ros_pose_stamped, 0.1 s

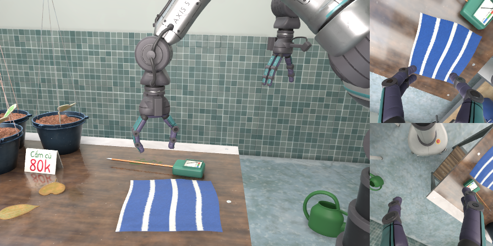R 272 18 230, 0 0 -100, 0 100 0, 83, tips 0 -50 96, 8 49 97, -8 49 97. L 300 358 128, 0 0 -100, -39 -92 0, 47, tips 0 32 96, 8 -26 97, -8 -26 97. Camera -162 659 343, 74 -60 -29, -62 -78 3
right_pose: {position: {x: 0.2724, y: 0.0177, z: 0.2303}, orientation: {x: 0.000, y: 1.000, z: 0.001, w: 0.001}}
right_gripper: {position: 0.0832}
right_thumb: {thumb_x: 0.0000, thumb_y: -0.0498, thumb_z: 0.0961}
right_index: {index_x: 0.0076, index_y: 0.0490, index_z: 0.0969}
right_middle: {middle_x: -0.0076, middle_y: 0.0490, middle_z: 0.0969}
left_pose: {position: {x: 0.3002, y: 0.3579, z: 0.1279}, orientation: {x: -0.980, y: 0.200, z: 0.003, w: 0.001}}
left_gripper: {position: 0.0475}
left_thumb: {thumb_x: 0.0000, thumb_y: 0.0324, thumb_z: 0.0965}
left_index: {index_x: 0.0076, index_y: -0.0264, index_z: 0.0971}
left_middle: {middle_x: -0.0076, middle_y: -0.0264, middle_z: 0.0971}

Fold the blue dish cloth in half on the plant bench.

right_pose: {position: {x: 0.2723, y: 0.0084, z: 0.2300}, orientation: {x: 0.000, y: 1.000, z: 0.000, w: 0.001}}
left_pose: {position: {x: 0.3194, y: 0.3830, z: 0.0906}, orientation: {x: -0.962, y: 0.272, z: -0.002, w: 0.001}}
left_gripper: {position: 0.0318}
left_thumb: {thumb_x: 0.0000, thumb_y: 0.0254, thumb_z: 0.0965}
left_index: {index_x: 0.0076, index_y: -0.0164, index_z: 0.0971}
left_middle: {middle_x: -0.0076, middle_y: -0.0164, middle_z: 0.0971}
